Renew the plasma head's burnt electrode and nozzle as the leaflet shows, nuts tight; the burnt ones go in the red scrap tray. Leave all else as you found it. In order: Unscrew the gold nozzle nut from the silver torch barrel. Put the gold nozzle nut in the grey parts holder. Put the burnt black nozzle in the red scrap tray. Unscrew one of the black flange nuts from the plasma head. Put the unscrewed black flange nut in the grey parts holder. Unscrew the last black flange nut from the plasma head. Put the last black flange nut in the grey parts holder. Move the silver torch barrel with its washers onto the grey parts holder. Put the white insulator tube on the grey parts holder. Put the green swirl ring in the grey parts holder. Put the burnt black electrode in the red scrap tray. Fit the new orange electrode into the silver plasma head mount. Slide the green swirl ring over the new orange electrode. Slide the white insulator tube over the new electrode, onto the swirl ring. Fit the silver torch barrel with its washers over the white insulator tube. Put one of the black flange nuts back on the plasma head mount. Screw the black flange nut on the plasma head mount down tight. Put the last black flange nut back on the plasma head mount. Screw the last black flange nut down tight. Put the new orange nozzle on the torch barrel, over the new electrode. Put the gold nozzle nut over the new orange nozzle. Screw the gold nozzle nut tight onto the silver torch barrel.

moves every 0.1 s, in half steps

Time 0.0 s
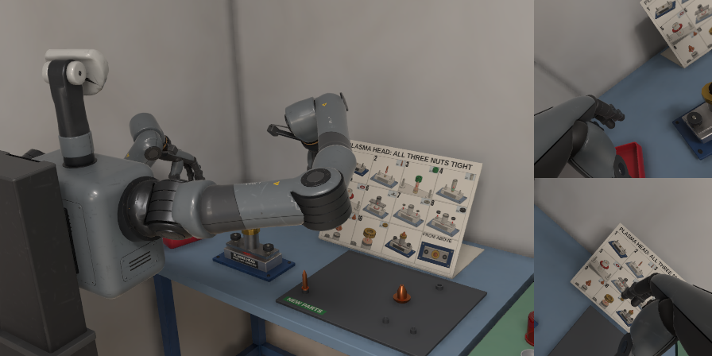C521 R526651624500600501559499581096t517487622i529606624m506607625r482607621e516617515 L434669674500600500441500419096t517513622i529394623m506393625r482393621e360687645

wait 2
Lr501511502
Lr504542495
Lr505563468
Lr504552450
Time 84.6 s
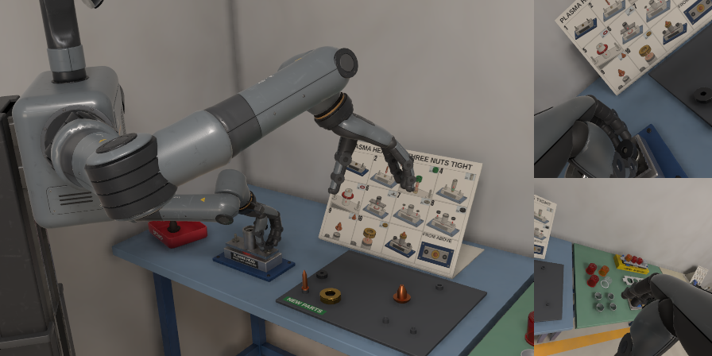C521 R536607510501600500599499516096t517487622i529606623m506607625r482607621e453573439 L489701645500600500435500424021t517473623i525434624m506436624r487459563e382654629

hold
Lr500500497
hold
L500496500r500500497
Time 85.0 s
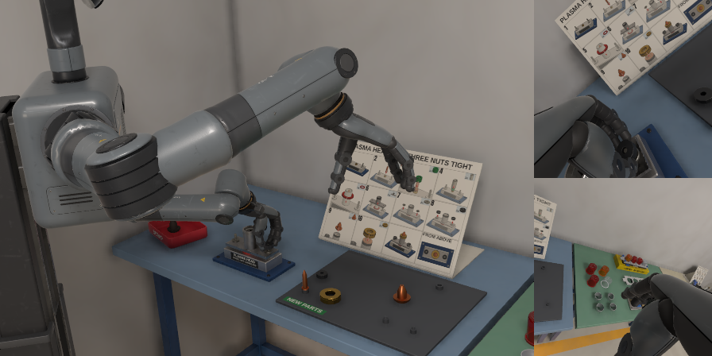C521 R536607510501600500599499516096t517487622i529606623m506607625r482607621e453573439 L489700645500600500435500424021t517473623i525434624m506436625r487459560e382654629

L500492500
hold
Lr500499499
hold
hold
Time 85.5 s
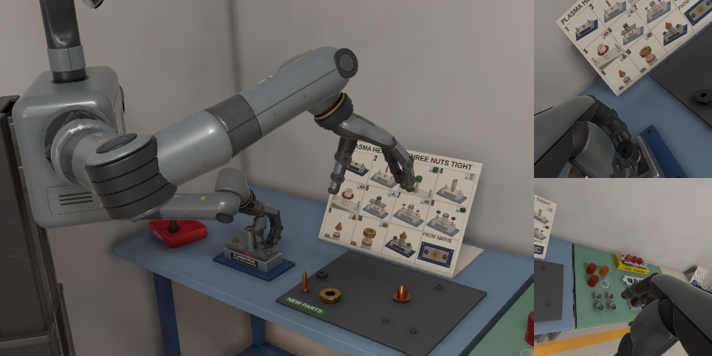C521 R536607510501600500599499516096t517487622i529606623m506607625r482607621e453573439 L489700645500600500435500424021t517473623i525434624m506436625r487458558e382654629

L500484500r500499499
L502470496
L518470484
L540476469
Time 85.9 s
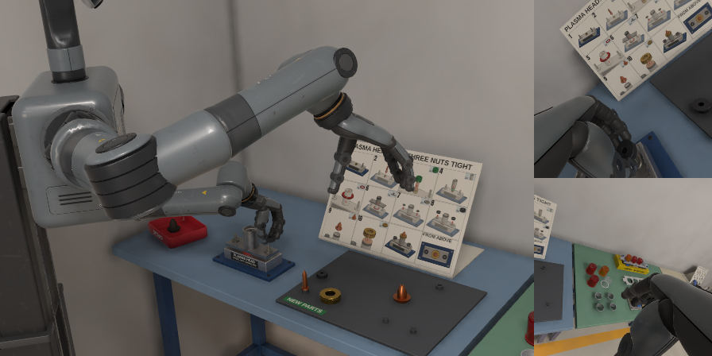C521 R536607510501600500599499516096t517487622i529606623m506607625r482607621e453573439 L491694642500600500435500424021t517473623i525434624m506436625r486458557e384654628

L560486453
L576494443e583512484
L580500440e586506487
L580504438e589498501
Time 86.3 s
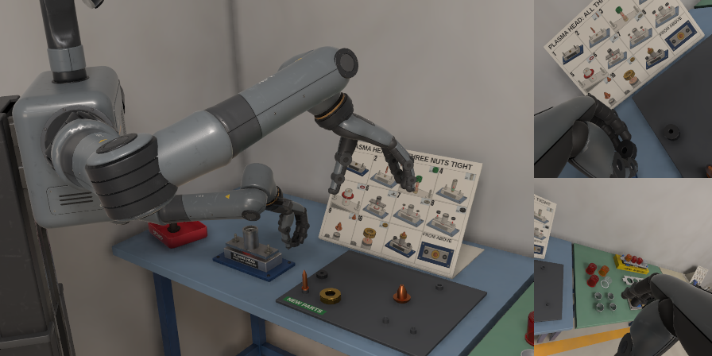C521 R536607510501600500599499516096t517487622i529606623m506607625r482607621e453573439 L508693630499600500435500424021t517473623i525434624m506436625r486458557e400656625

L576508437500500500500e588492503
L576512439e588486503
L576516437e590480503
L576522441e589474499
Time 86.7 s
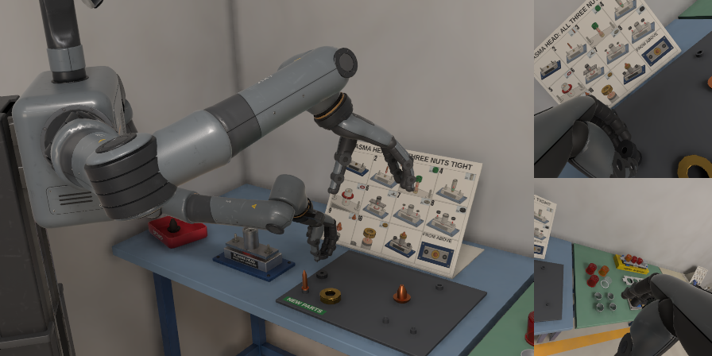C521 R536607510501600500599499516096t517487622i529606623m506607625r482607621e453573439 L525696616499600501435500424021t517473623i525434624m506436625r486458557e420653626

L576526441e591468497
L572532441e591460495
L567542448e586456487
L556550459e569462466
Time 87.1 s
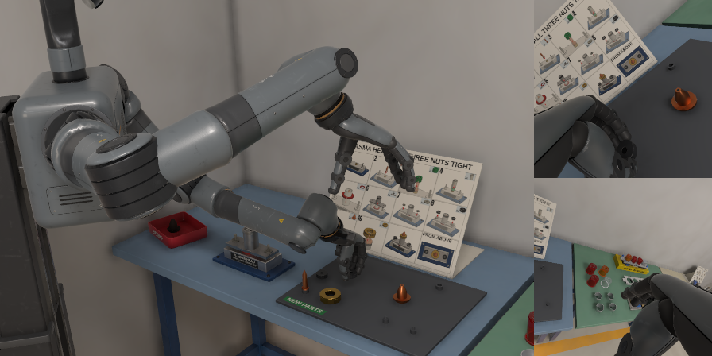C521 R536607510501600500599499516096t517487622i529606623m506607625r482607621e453573439 L541704604499600501435501424021t517473623i525434624m506436625r486458557e441645624

L534552474e541478463
L514546488
L502536496
L498524498
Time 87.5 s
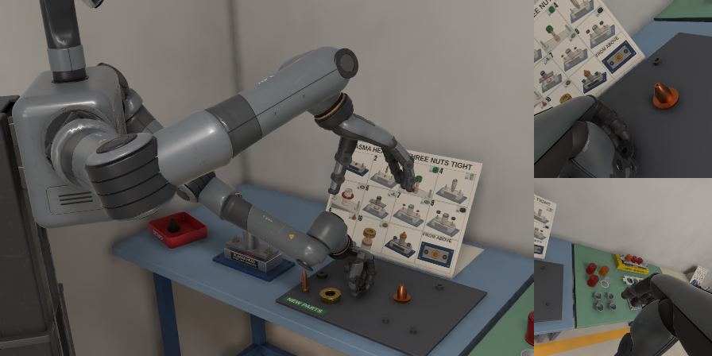C521 R536607509501600500599499516096t517487622i529606623m506607625r482607621e453573439 L544713602499600501435500424021t517473623i525434624m506436625r486458557e447641617

L498512500
hold
hold
hold
L498502500t501494499i500503500m500503499
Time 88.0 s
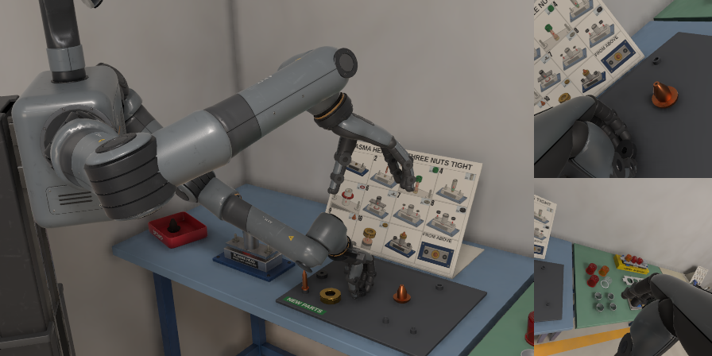C521 R536607510501600500599499516096t517487622i529606623m506607625r482607621e453573439 L544714601500600500435500424021t516473623i525434624m506436625r486458557e447641617

L498500502t501500500i500500501m500501500
R500500500 Lt500501500i500499500m500499500
L500500500t500501500i500498500m500498500
Lt500501500m500497500
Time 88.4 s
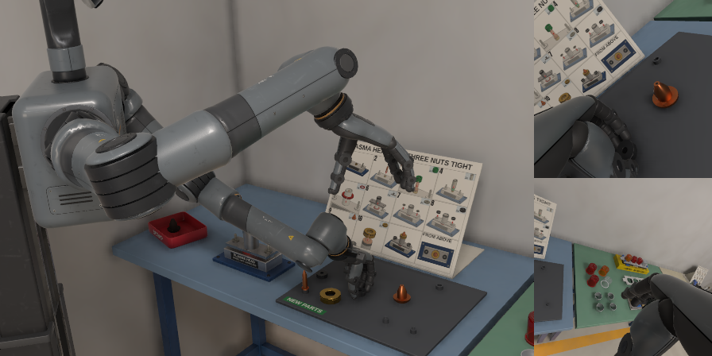C521 R536607509501600500599499516096t517487622i529606623m506607625r482607621e453573439 L544714601500600500435500424025t517475624i525432625m506434625r486458557e447642617

Lt500502500i500497500m500497500
Lt500508500i501491500m500490500r500501504
Lt500506500i501491500m500492500r500501505
Lr500501505
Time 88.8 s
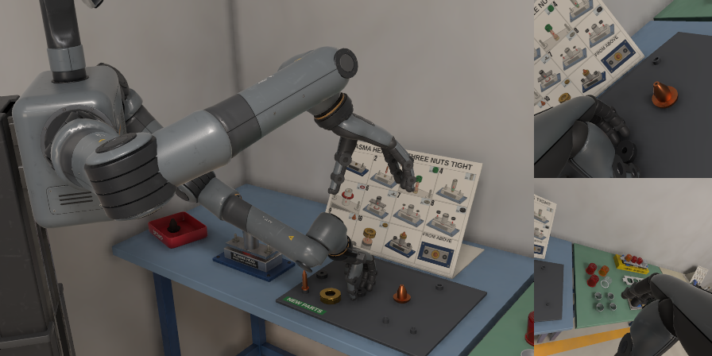C521 R536607509501600500599499516096t517487622i529606623m506607625r482607621e453573439 L544714601500600500435500424040t517481624i526424625m506426625r487459561e447642617

Lm500497500r500501505
Li500501500m500498499r500501505
Li500502500m500499499
L500496500t500503500i500499500m500498500r500500502
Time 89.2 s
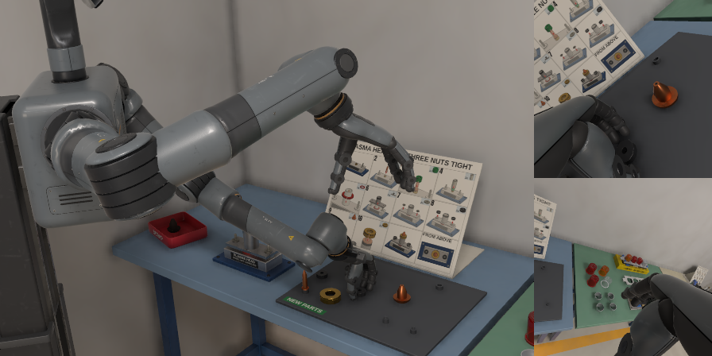C521 R536607509501600500599499516096t517487622i529606623m506607625r482607621e453573439 L544714601500600500435500424041t517482624i526424625m506424624r487460566e447642617

L498478500t500507500i501494500m500494500
L496458503
L484440514m500496500
L468430526
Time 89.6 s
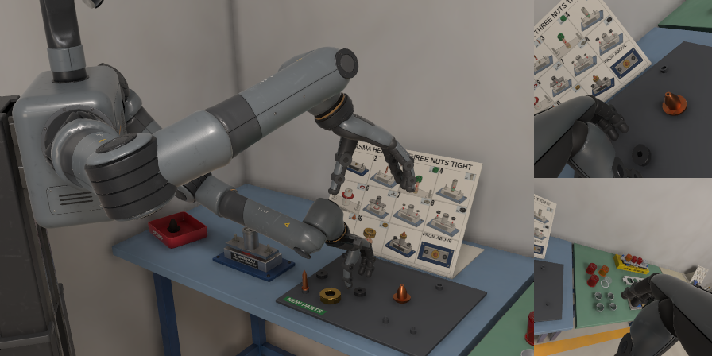C521 R536607509501600501599499516096t517487622i529606623m506607625r482607621e453573439 L542703603500600500435500424053t517488624i527418625m506418624r487460566e444643621

L448434542
L433444554e439520567
L426456561e433516568
L422464563e428512561
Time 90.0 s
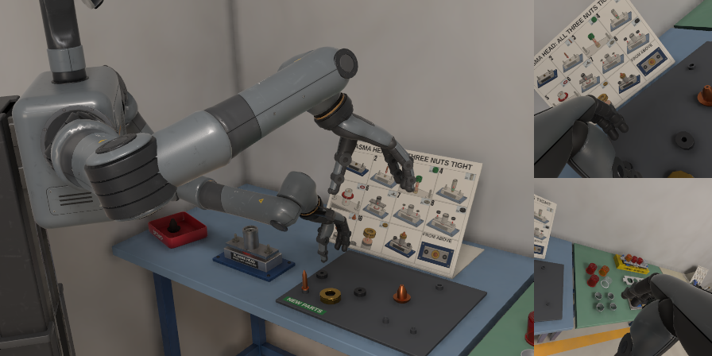C521 R536607510501600501599499516096t517487622i529606623m506607625r482607621e453573439 L527691615501600500435501424054t517488624i527418625m506418624r487460566e431647635

L422472563e423506555
L420476562e421500553
L417478564
L417482566
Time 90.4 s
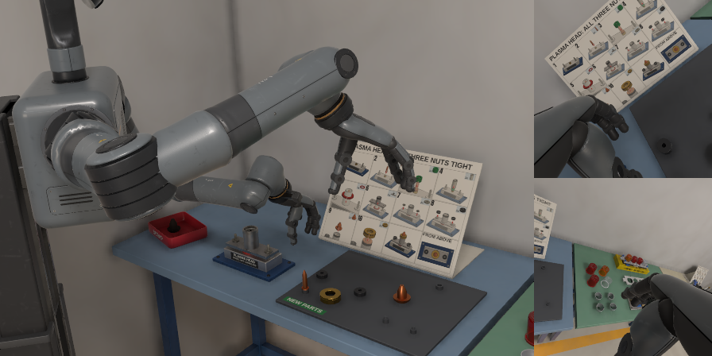C521 R536607509501600501599499516096t517487622i529606623m506607625r482607621e453573439 L509686629501600500435501424054t517488624i527418625m506418624r487460566e413648647

L419486566
L419490564
L417494564e408468541
L419496564e407458537
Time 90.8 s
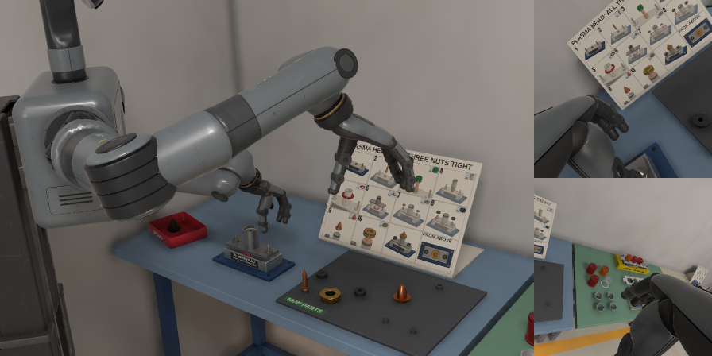C521 R536607510501600501599499516096t517487622i529606623m506607625r482607621e453573439 L491684643500600501435501424054t517488624i527418625m506418624r487460566e393643656

L421502565e408454529
L428510558
L451518540
L475522521
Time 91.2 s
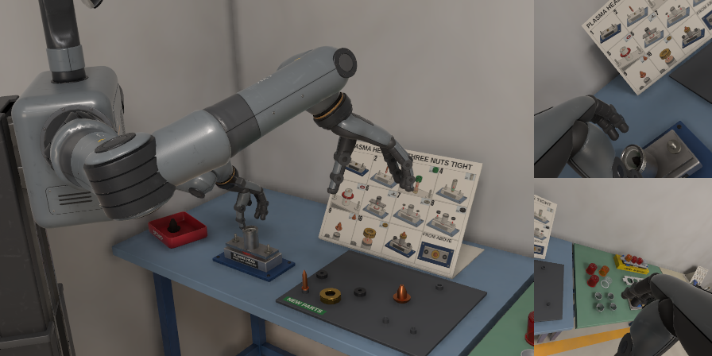C521 R536607510501600500599499516096t517487622i529606623m506607625r482607621e453573439 L478686654500600500435500424054t517488624i527418625m506418624r487460566e375634660

L491516507
hold
hold
hold
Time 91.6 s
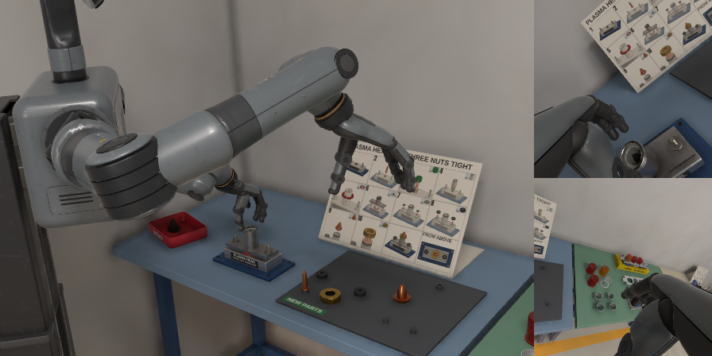C521 R536607509501600500599499516096t517487622i529606623m506607625r482607621e453573439 L478688655500600501435501424054t517488624i527418625m506418624r487460566e374633660

L498516500500498500500
L498534500498498498500
L498550500
L498558500e503510490
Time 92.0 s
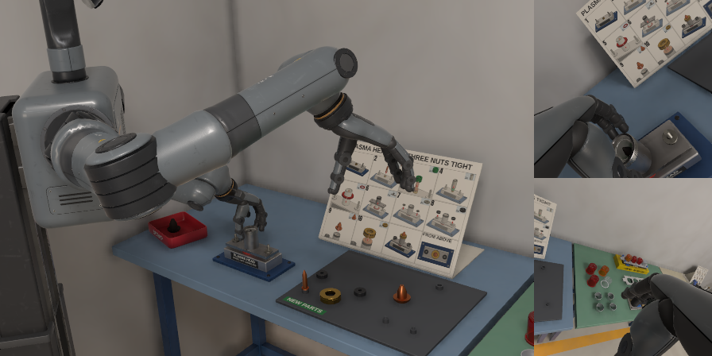C521 R536607509501600500599499516096t517487622i529606623m506607625r482607621e453573439 L477696654501600500436500423054t517488624i527418625m506418624r487460566e373635658

L500546500e507508495
L500528502
L500514500
hold
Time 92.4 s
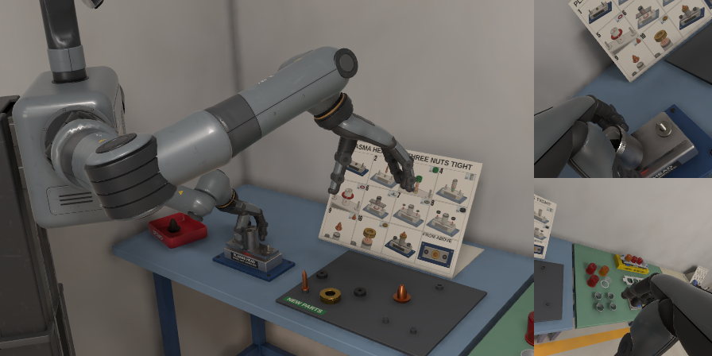C521 R536607510501600500599499516096t517487622i529606623m506607625r482607621e453573439 L477702655501600500436501424054t517488624i527418625m506418624r487460566e374636657

hold
hold
Lt500493500i499505500m500505500
Lt500487500i499511500m500511500
Lt500487500i499512500m500512500
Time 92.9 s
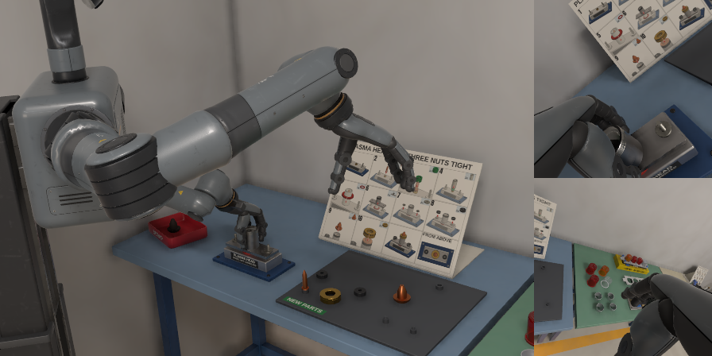C521 R536607510501600500599499516096t517487622i529606623m506607625r482607621e453573439 L477702655501600500436501423039t517481624i526425625m506425625r487460566e374636657

Lt500489500i499512500m500512500
Lt500498499i500501499m500500499
Lt501489497i500504498m500503498r500500498
Lt502481495i500507498m500506497r500500497
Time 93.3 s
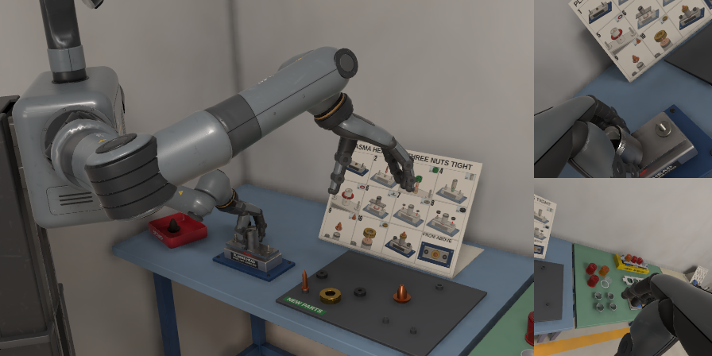C521 R536607510501600500599499516096t517487622i529606623m506607625r482607621e453573439 L477702654501600500436500423035t517479623i526427624m506427624r487460565e374636657

Lt502480495i499509498m500508497
Lt502480495i499512498m500511497r500500497
Lr500500497
hold
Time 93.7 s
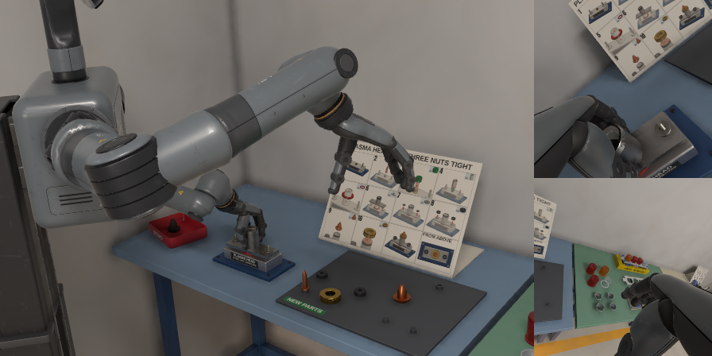C521 R536607510501600500599499516096t517487622i529606623m506607625r482607621e453573439 L477702655501600500436501423034t517478623i526428625m506428624r487460561e374636657

Lr500500497
hold
L500490500
L500474500m500510497r500499498
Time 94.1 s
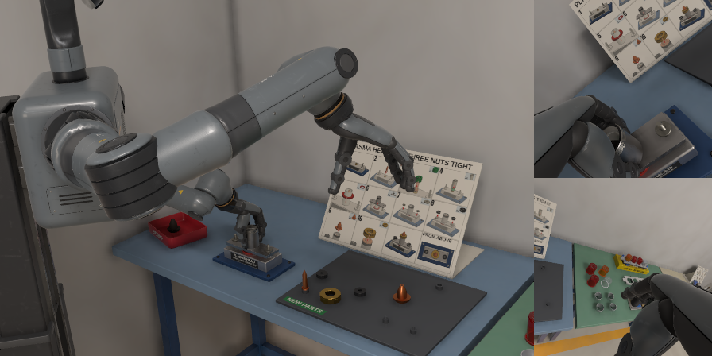C521 R536607510501600500599499516096t517487622i529606623m506607625r482607621e453573439 L477701655501600500436500423034t517478623i526428625m506428624r487459559e374636657

L500460500
L500450500
L498444500r500499499
L498444500e500486514
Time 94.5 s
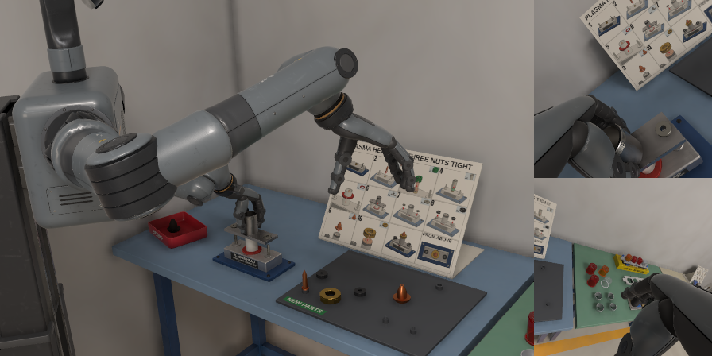C521 R536607510501600500599499516096t517487622i529606623m506607625r482607621e453573439 L477690655501600500436501423034t517478623i526428625m506428624r487458557e373634659

L515452494e519496512
L544462485e548516506
L571476477e577532498
L592488471e600536490
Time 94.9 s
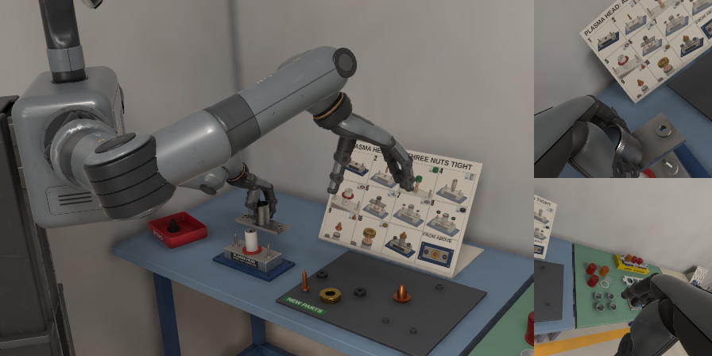C521 R536607510501600500599499516096t517487622i529606623m506607625r482607621e453573439 L488683651501600500436500423034t517478623i526428625m506428624r487458557e382637660

L603496467e609534483
L603502465e608528477
L601506464e606520473
L601510464e603512469
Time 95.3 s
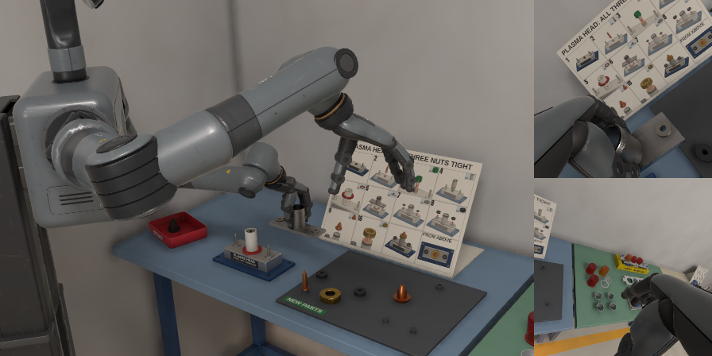C521 R536607510501600500599499516096t517487622i529606623m506607625r482607621e453573439 L511684643500600500436500423034t517478623i526428625m506428624r487458557e406643655

L601514466
L601516466
L601520466
L599524468
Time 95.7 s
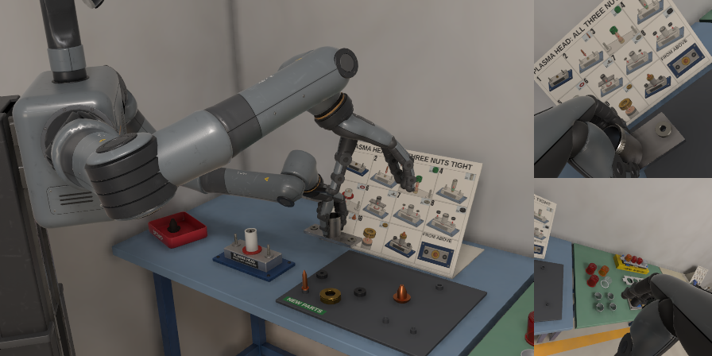C521 R536607510501600500599499516096t517487622i529606623m506607625r482607621e453573439 L534689636500600500436500423034t517478623i526428625m506428624r487458557e428643646

L599530468
L597536468500502498500
L589546469
L576558473e577460431
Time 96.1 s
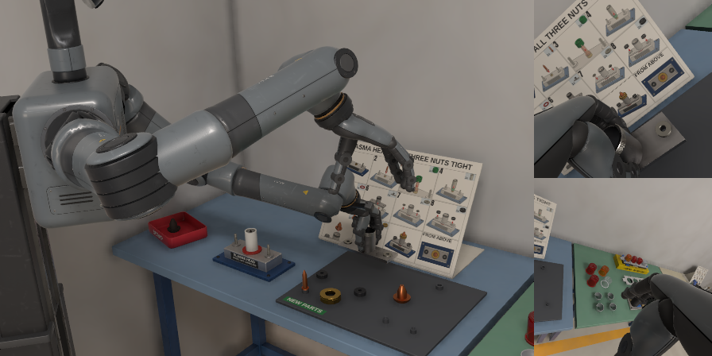C521 R536607510501600500599499516096t517487622i529606623m506607625r482607621e453573439 L554698629499600500435499424034t517478623i526428625m506428624r487458557e448637632

L557562479e567456436
L532558490e545468445
L510548499e524482455
L500534504
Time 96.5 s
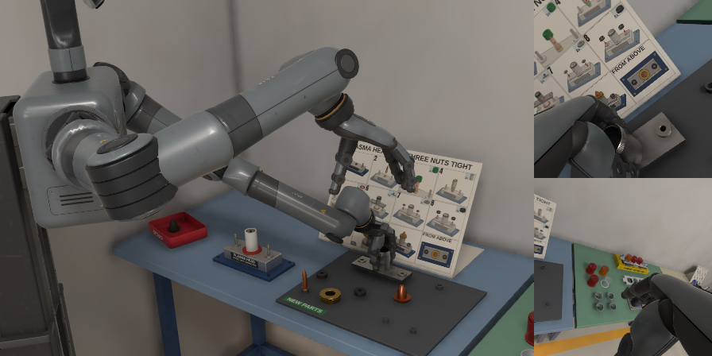C521 R536607509501600500599499516096t517487622i529606623m506607625r482607621e453573439 L561710627500600500435500424034t517478623i526428625m506428624r487458557e459630619

L498518504
L498508502
hold
hold
Lt500488498i500507499m500506499
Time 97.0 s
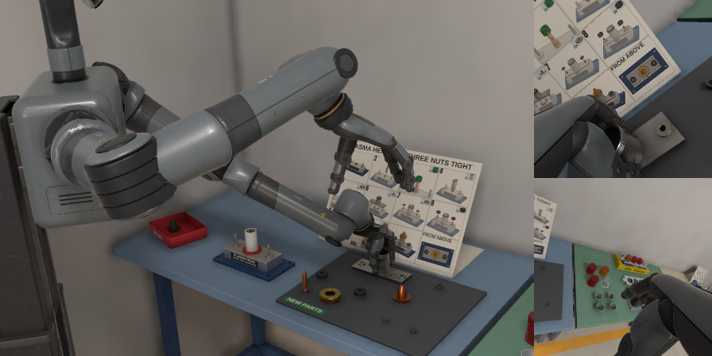C521 R536607510501600500599499516096t517487622i529606623m506607625r482607621e453573439 L561711627501600500435500424034t517478623i526428625m506428624r487458557e460629616

L498500500t500498500i500501500m500501500
L498498500t500501500i500499500m500499500
Lt500501500i500498500m500499500
Lt500502500i500498500m500498500
Lt500502500i500498500m500498500
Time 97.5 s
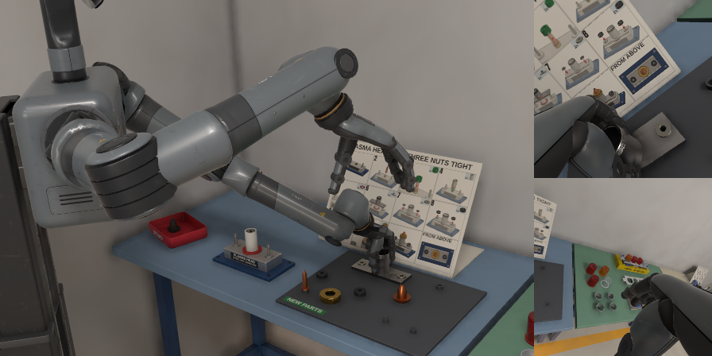C521 R536607510501600500599499516096t517487622i529606623m506607625r482607621e453573439 L560711627501600500435500424039t516481624i526425625m506426625r487458557e459629617

Lt501507500i501494500m500493500r500501503
Lr500501505
Lt500505500r500502506
Lr500501506
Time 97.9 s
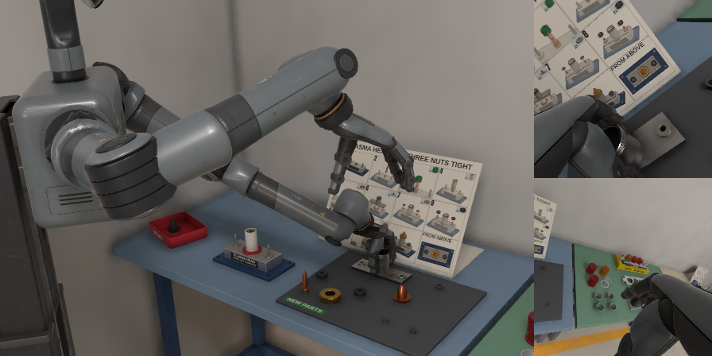C521 R536607509501600500599499516096t517487622i529606623m506607625r482607621e453573439 L560711627501600500435500424051t517487624i527420625m506419625r487459562e459629617

hold
Lr500500503
L500496500
L500480500
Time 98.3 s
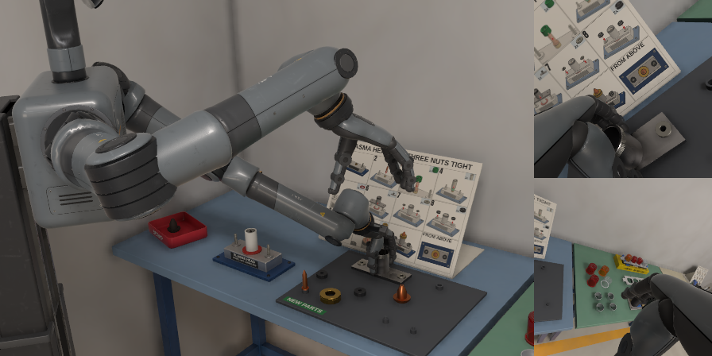C521 R536607509501600500599499516096t517487622i529606623m506607625r482607621e453573439 L560710627501600500435500424052t517488624i527420625m506419625r487460566e459629617

L500458500
L500438500
L496426501
L475428509
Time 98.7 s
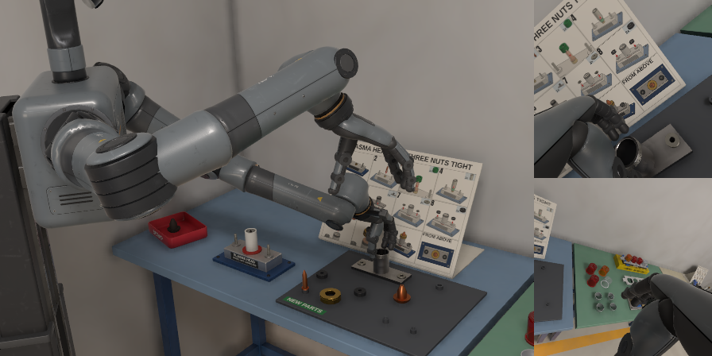C521 R536607510501600500599499516096t517487622i529606623m506607625r482607621e453573439 L560698627501600500435501424052t517488624i527420625m506419625r487460566e456631627

L452442516
L426458525
L409468531e423528571
L401476534e417524568
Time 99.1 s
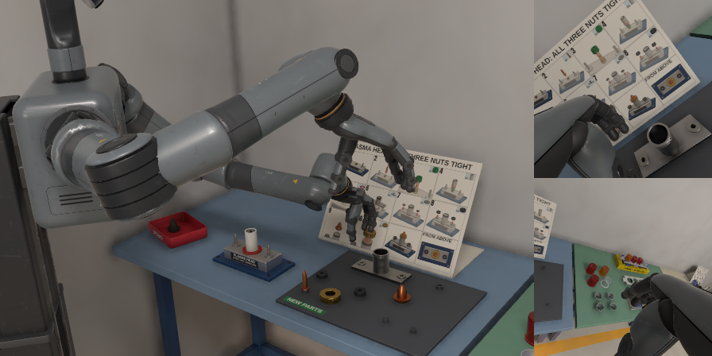C521 R536607509501600501599499516096t517487622i529606623m506607625r482607621e453573439 L546688632502600500435501424052t517488624i527419625m506419625r487460566e442638642

L401482534e414520558
L401488532e413514550
L401492532e410508545
L401494532e408502541
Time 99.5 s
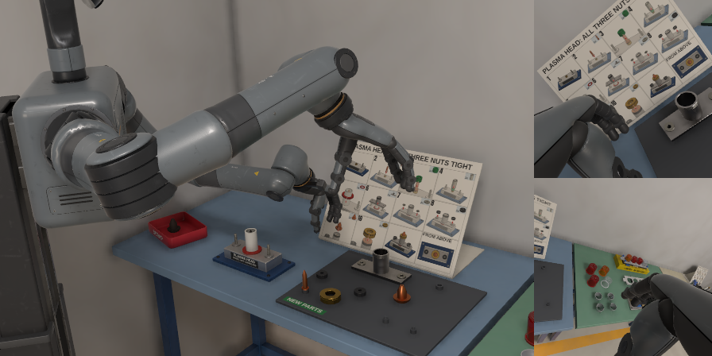C521 R536607510501600501599499516096t517487622i529606623m506607625r482607621e453573439 L524684639502600500435501424052t517488624i527419625m506419625r487460566e422641653

L401496534e406496539
L399500534e403488536
L399502534e401480532
L401502532e402474528
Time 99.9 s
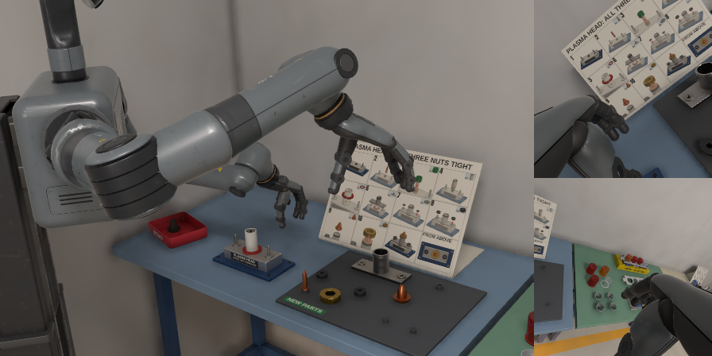C521 R536607510501600500599499516096t517487622i529606623m506607625r482607621e453573439 L502683647502600500435501424052t517488624i527419625m506419625r487460566e400638661

L401506532e401468522
L403514532e401462518
L414518529e412458511
L441524519e443472503
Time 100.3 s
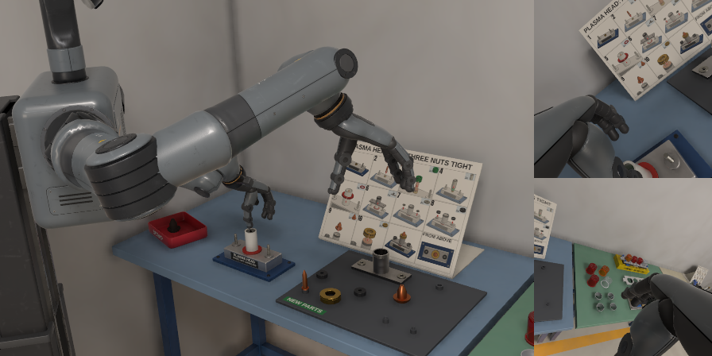C521 R536607510501600501599499516096t517487622i529606623m506607625r482607621e453573439 L482686653501600500435501424052t517488624i527419625m506419625r487460566e379630665

L471526508
L489518505
hold
hold
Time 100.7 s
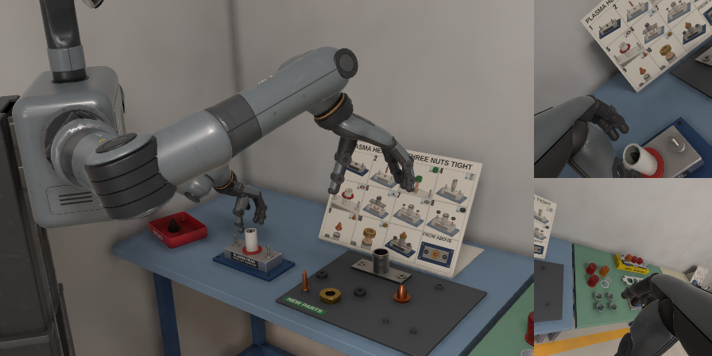C521 R536607510501600500599499516096t517487622i529606623m506607625r482607621e453573439 L478689655501600500435501424052t517488624i527419625m506419625r487460566e375629665

hold
L498514500
L498530500502502502500
L500546500
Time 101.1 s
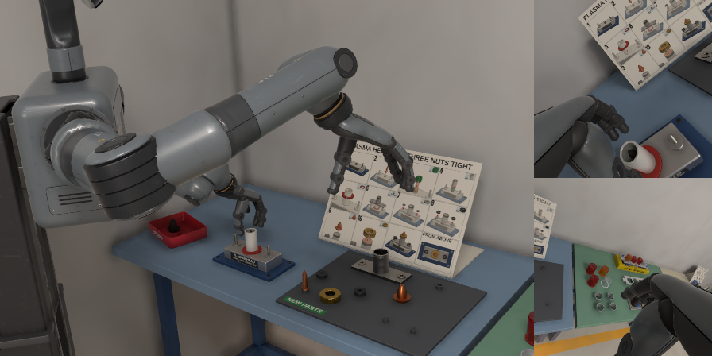C521 R536607510501600500599499516096t517487622i529606623m506607625r482607621e453573439 L477692655500600501435501424052t517488624i527419625m506419625r487460566e376630664

L502552500
L500542500
L500526500
L500512498
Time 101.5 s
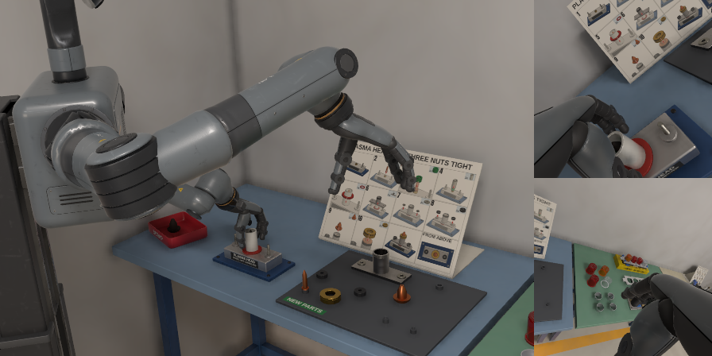C521 R536607510501600500599499516096t517487622i529606623m506607625r482607621e453573439 L478701655500600501434501425052t517488624i527419625m506419625r487460566e376633662

hold
L498500500
hold
Lt500497500i500503500m500503500
Lt500491500i499508500m500509500
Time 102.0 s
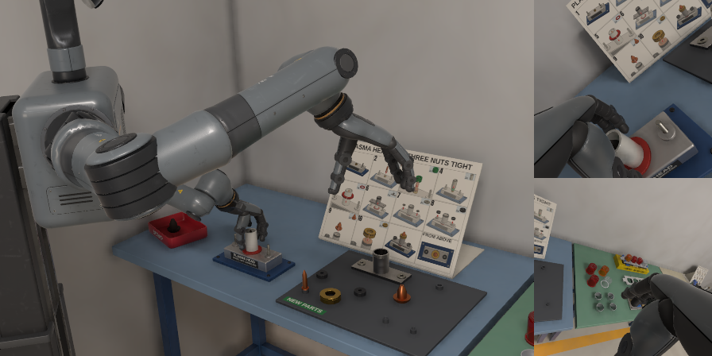C521 R536607510501600500599499516096t517487622i529606623m506607625r482607621e453573439 L477702655500600501434501425052t517488624i527420625m506419625r487460566e376633662

Lt500488500i499512500m500512500
Lt500489500i499513500m500512500
Lt500490500i499512500m500512500
Lt500490500i500504500m500506500
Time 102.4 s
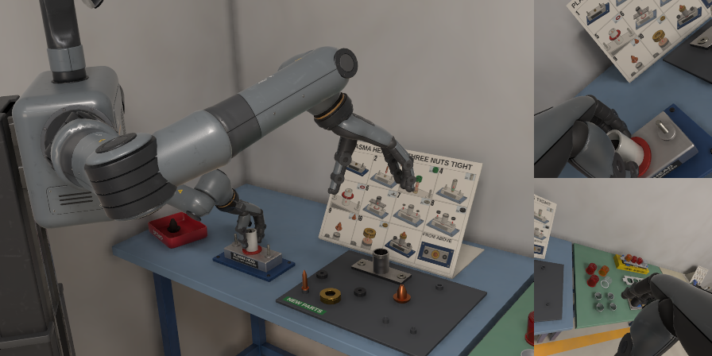C521 R536607510501600500599499516096t517487622i529606623m506607625r482607621e453573439 L477702655500600501434501425027t516477624i525433626m506433625r487460566e376633662

Lt501498499i500503499m500501499
L500502500t501493498i500505498m500502498r500500499
Lt502489496i499508497m500505497r500500497
Lt501488497i499508498
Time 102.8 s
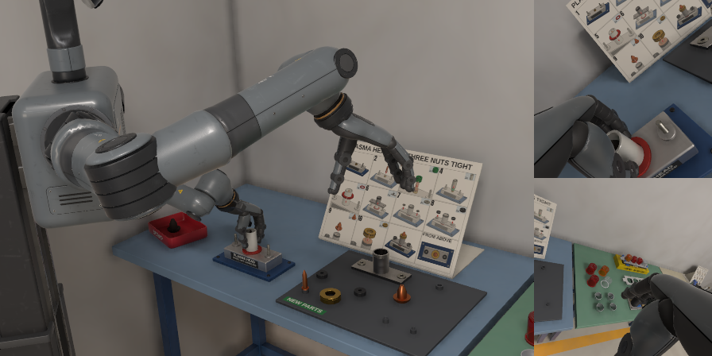C521 R536607510501600500599499516096t517487622i529606623m506607625r482607621e453573439 L477702655500600501434501425026t516476623i525434625m506434624r487460564e376633662

Lt501487497i499508498m500506498r500500497
Lr500500497
hold
Lt502487497r500500497
hold
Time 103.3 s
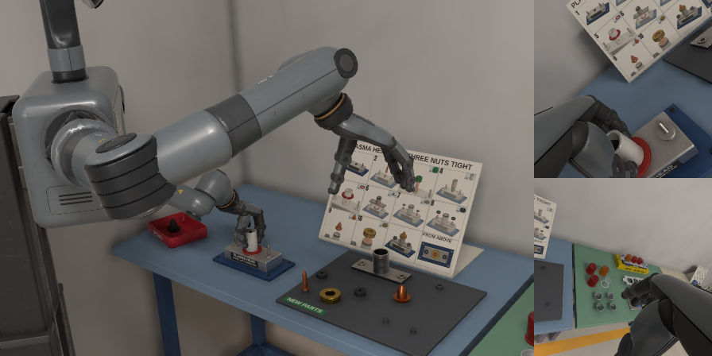C521 R536607510501600500599499516096t517487622i529606623m506607625r482607621e453573439 L478702655500600501434501425026t516476623i525434625m506434624r487460560e376633662

L500496500t502490498i499507499m500504499r500499497
L500482500e501492508
L500464500r500499498e500486514
L500450500r500499498e498484514
